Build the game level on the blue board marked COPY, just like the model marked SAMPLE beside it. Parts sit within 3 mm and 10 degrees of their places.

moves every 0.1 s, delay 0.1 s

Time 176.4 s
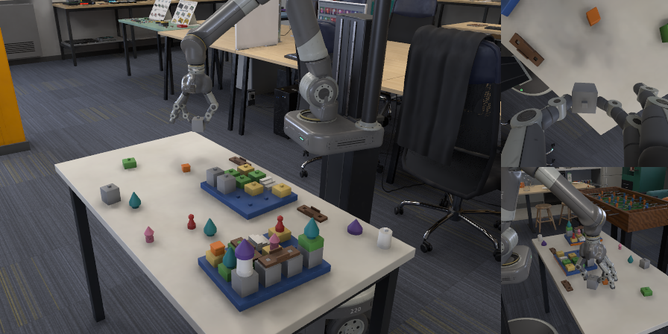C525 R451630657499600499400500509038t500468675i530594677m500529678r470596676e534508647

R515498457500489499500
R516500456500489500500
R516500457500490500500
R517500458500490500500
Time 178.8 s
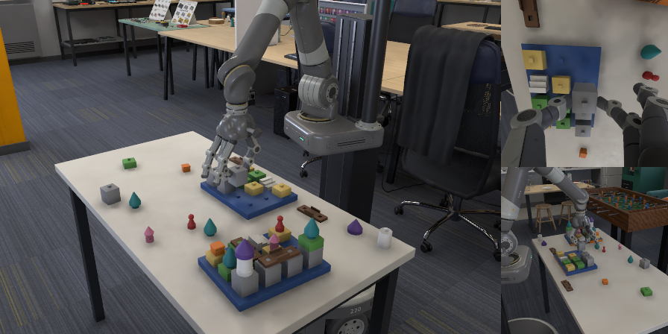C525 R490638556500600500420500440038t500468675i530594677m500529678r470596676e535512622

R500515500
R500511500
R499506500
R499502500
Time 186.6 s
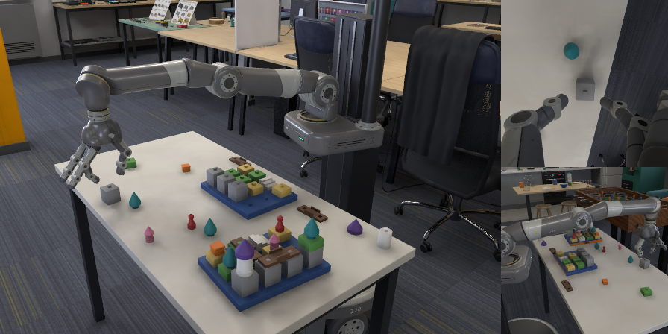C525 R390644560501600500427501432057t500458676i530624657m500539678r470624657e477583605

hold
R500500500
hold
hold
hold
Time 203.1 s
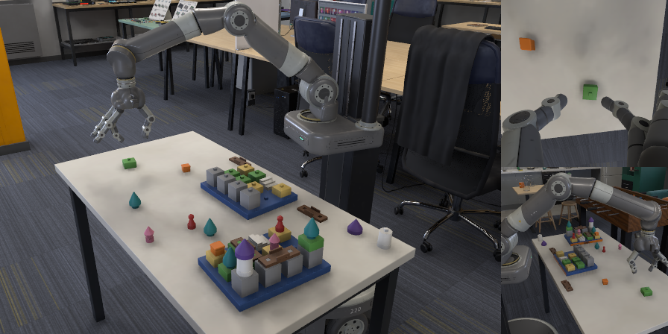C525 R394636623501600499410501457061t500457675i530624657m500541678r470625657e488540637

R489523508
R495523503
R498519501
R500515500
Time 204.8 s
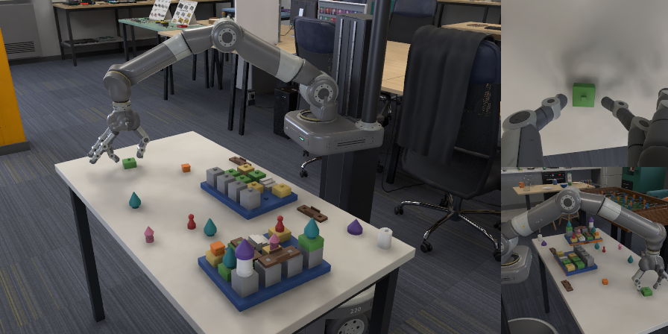C525 R387657626501600500409500458061t500457675i530624657m500541678r470625657e479552638

R500508500
R500505501
R500503501
hold
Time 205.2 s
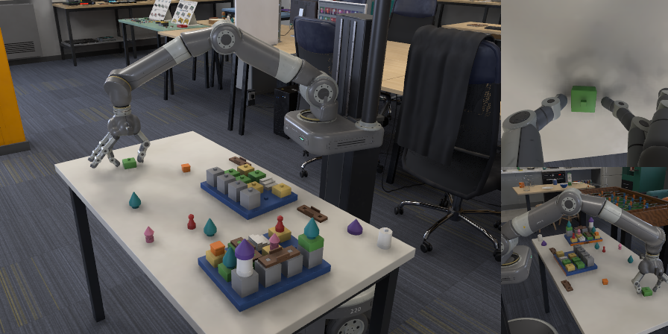C525 R387661626500600500409500458061t500457675i530624657m500541678r470625657e478554638

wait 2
Rt500504500m500495500
hold
Rt500504500m500495500
Rt500504500m500495500
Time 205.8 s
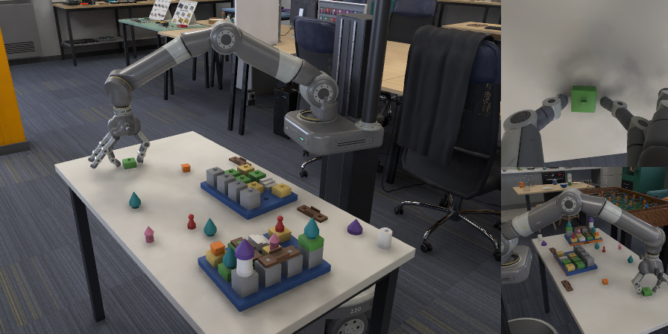C525 R387661626500600499409500458056t500459675i530624657m500538678r470625657e478554638

Rt500504500m500495500
Rt500504500m500495500
Rt500504500m500495500
Rt500504500m500495500
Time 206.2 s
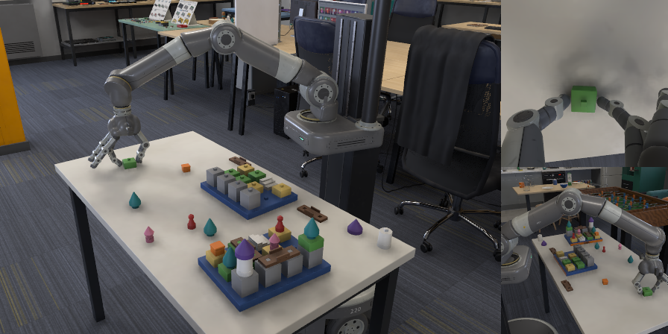C525 R387661626500600499409500458046t500463675i530624657m500532678r470625657e478554638

Rt500504500m500495500
Rt500501500m500497499
Rt500506499i500496504m500490497r500497502
Rt500511497i500493506m500483494r500493506
Rt500512497i500493506m500482494r500493506
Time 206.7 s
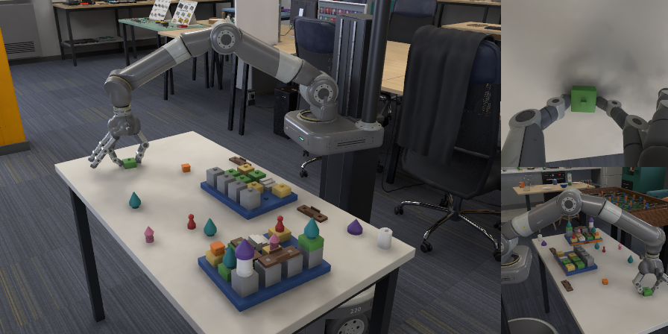C525 R387661626500600499409500458040t500465676i530624658m500529678r470624658e478554638

Rt500513497i500492506m500481495r500492506
Ri500492506r500492506
Ri500492506r500492506
Ri500492505m500481494r500492505
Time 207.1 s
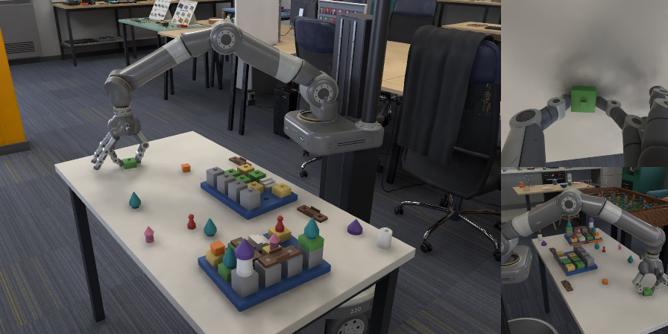C525 R387661626500600500409500458038t500466676i530614666m500528678r470614665e478554638

R500497500i500493504r500492505
R501492500r500493504
R501486500i500494503r500492504
R500482501i500494503
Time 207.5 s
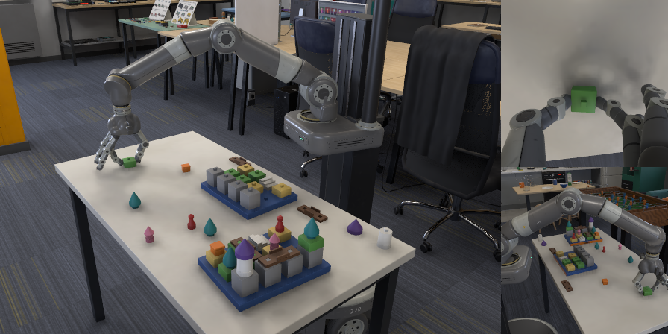C525 R387659627500600499409500458038t500466676i530605672m500528678r470605672e479553638

R500477501i500494503r500495503
R501472500i500495502r500495502
R502467498
R502464497i500497501
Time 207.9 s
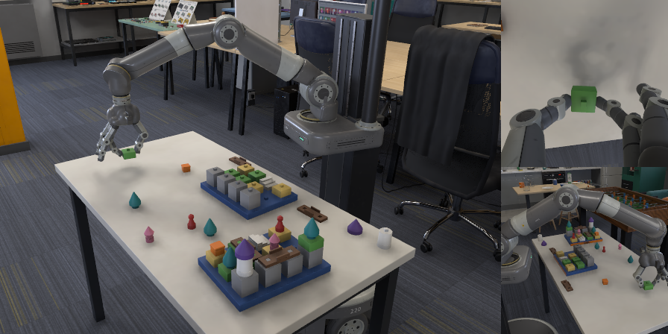C525 R388649627500600499409500458038t500466676i530598675m500528678r470597675e481549638

R507465493501499499500
R519471484
R529481477500498500500
R535491475500497500500
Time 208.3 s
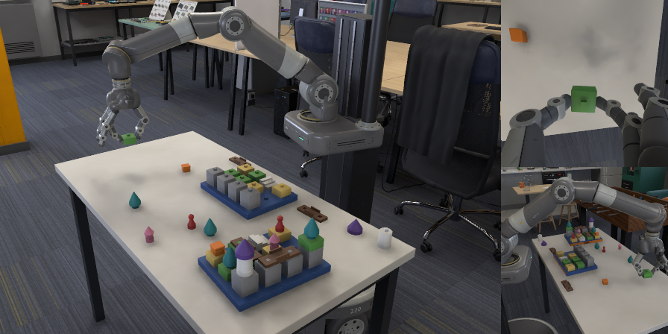C525 R392635623500600500409500458038t500466676i530595676m500528678r470595676e487541636

R537498475500498499500
R538501472500498499500
R538501471500498499500
R538501471500498499500
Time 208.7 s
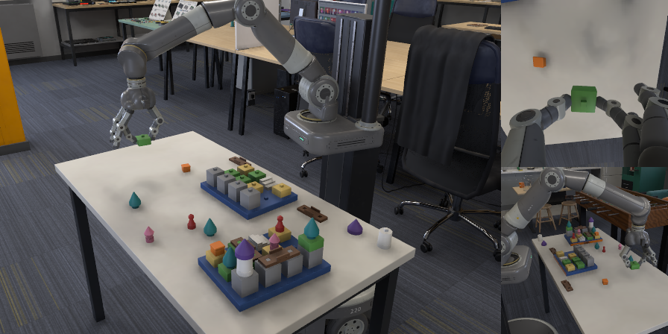C525 R408633611500600500411500454038t500466676i530595676m500528678r470595676e498530633

R537501472500497499500
R538500472
R538499472500498500500
R537499471500497500500
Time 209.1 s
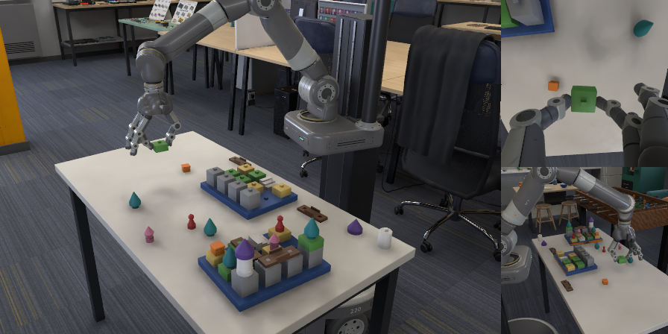C525 R425633599500600500413500451038t500466676i530595676m500528678r470595676e509523630

R538499470
R539499471500498499500
R539499471500497499500
R538500471
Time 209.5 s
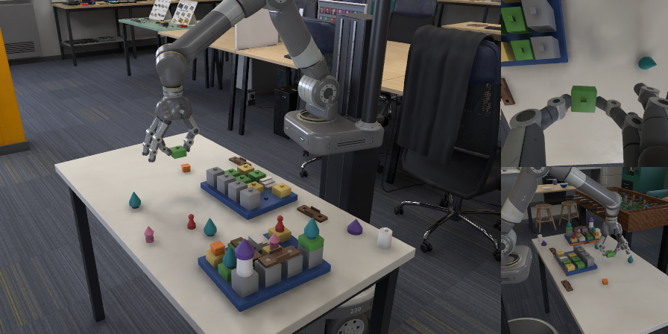C525 R442633586500600500414500448038t500466676i530595676m500528678r470595676e518517627

R537500472500498499500
R537499472500497499500
R536499472500497500500
R537501473500498500500
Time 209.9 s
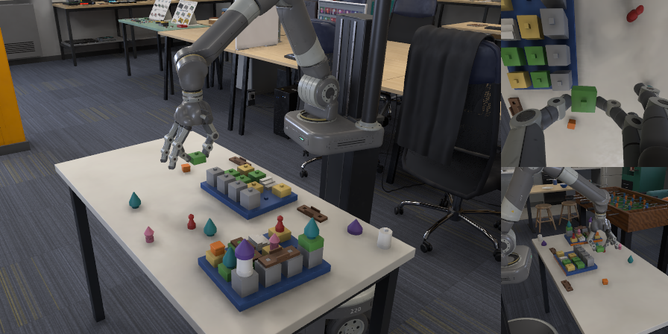C525 R458633573501600500417501445038t500466676i530595676m500528678r470595676e526515625

R537500473500498499500
R538499472500497499500
R538500472
R537501472499498500500
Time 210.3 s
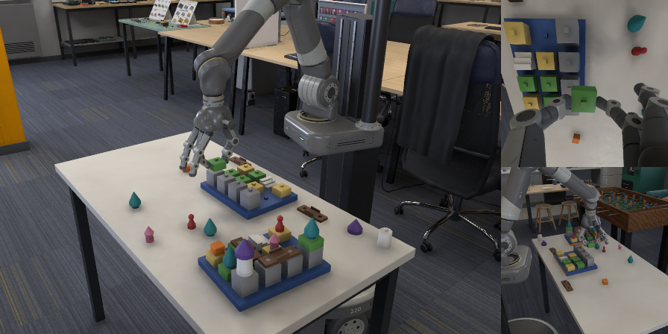C525 R475633561501600500419501442038t500466676i530595676m500528678r470595676e532513623

R533501474499498500500
R529500476
R525501479500499499500
R522505483
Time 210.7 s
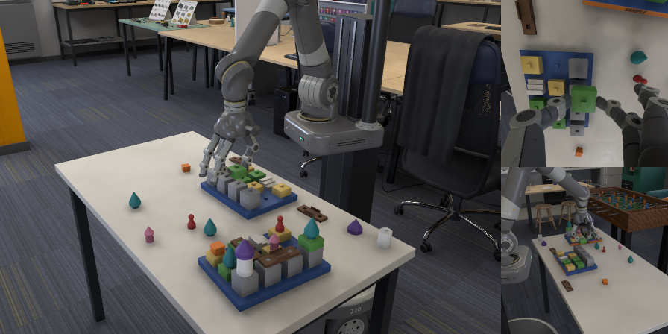C525 R490633549500600500420500440038t500467676i530595676m500528678r470595676e536513620

R517509488
R511513492
R506513496
R503510498
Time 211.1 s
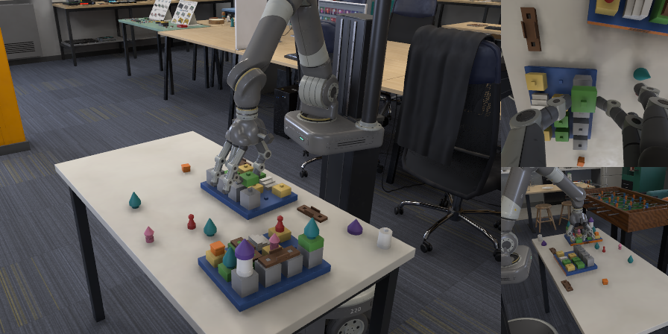C525 R498637543501600500420501440038t500467676i530595676m500528678r470595676e536514616

R501506500
hold
hold
R500500500
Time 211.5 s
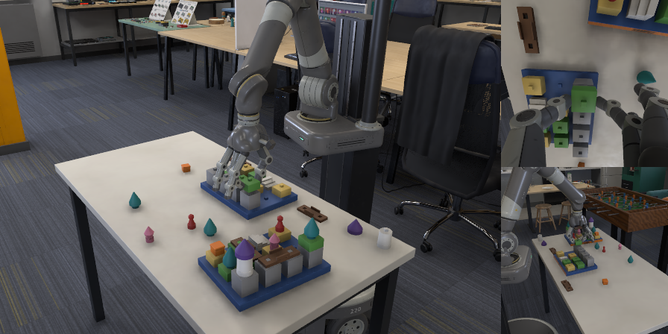C525 R498640543501600500420501440038t500467676i530595676m500528678r470595676e535515615

hold
hold
R500499500500500501500
hold
hold
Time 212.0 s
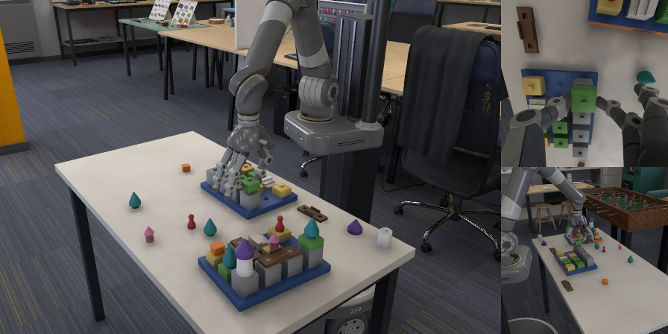C525 R498640543501600500420501440038t500467676i530595676m500528678r470595676e535515615

hold
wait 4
R501501502
R501502503
hold
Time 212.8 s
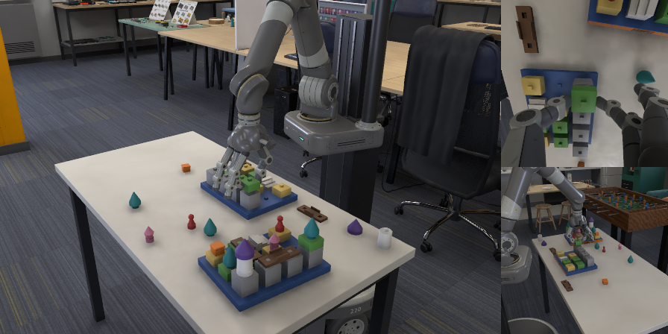C525 R498641543500600500420500440038t500467676i530595676m500528678r470595676e535515615

R500501501
hold
hold
R500500500
